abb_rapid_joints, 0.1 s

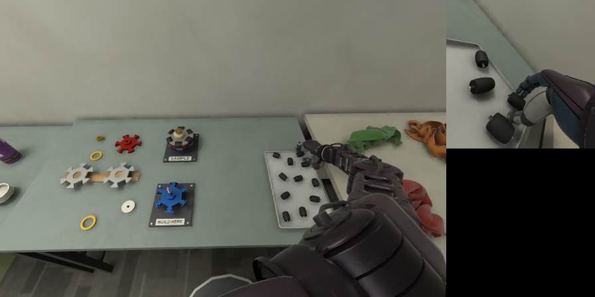R joints 13 62 -44 31 -3 29 78, 387 -610 22, 25 -5 -97, 95 -17 26, 35, tips 13 16 104, 20 64 105, 5 64 105, -8 33 56, -18 33 50. Torso joints 753. Base. Head -31 50. Camera 116 -43 689, 55 -33 -77, -51 -86 0
MoveAbsJ [13.4,61.5,-43.8,31.3,-2.7,29.2,77.8], vmax, fine, tool0;
g_MoveTo 35.0;
Set_thumb [13.0,16.1,104.2];
Set_index [19.6,63.8,105.2];
Set_middle [5.0,63.7,104.9];
Set_ring [-8.1,33.5,55.5];
Set_little [-18.0,32.8,50.2];
Set_torso [752.7];
Set_base [0.0,0.0,0.0];
Set_head [-30.7,50.1];

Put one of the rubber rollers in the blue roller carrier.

MoveAbsJ [17.9,59.3,-46.3,24.6,-5.3,34.0,78.3], vmax, fine, tool0;
g_MoveTo 37.4;
Set_thumb [12.2,14.0,104.2];
Set_index [19.6,63.9,104.9];
Set_middle [5.0,63.9,105.0];
Set_ring [-8.1,33.5,55.6];
Set_little [-17.9,32.8,50.4];
Set_base [0.0,0.2,0.0];
